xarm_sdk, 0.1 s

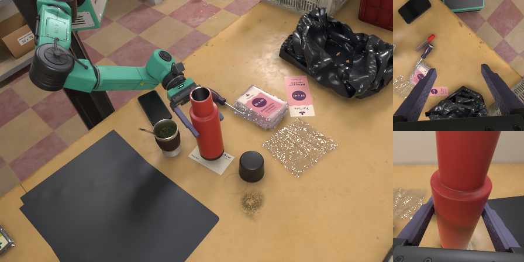R 466 -502 162, 54 -76 -36, -82 -57 -3, 73. L 445 -79 393, 0 0 -100, 0 100 0, 80. Camera 517 -1057 856, -9 61 -79, 99 -1 -12
right.set_servo_cartesian([466.4, -502.4, 161.5, -174.7, -68.9, -60.0])
right.set_gripper_position(774)
left.set_servo_cartesian([445.5, -78.9, 393.2, 179.9, -0.2, -179.9])
left.set_gripper_position(850)

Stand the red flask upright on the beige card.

right.set_servo_cartesian([465.9, -505.6, 153.1, -179.7, -69.2, -55.4])
right.set_gripper_position(663)
left.set_servo_cartesian([444.4, -78.0, 393.7, 179.9, -0.2, -179.9])
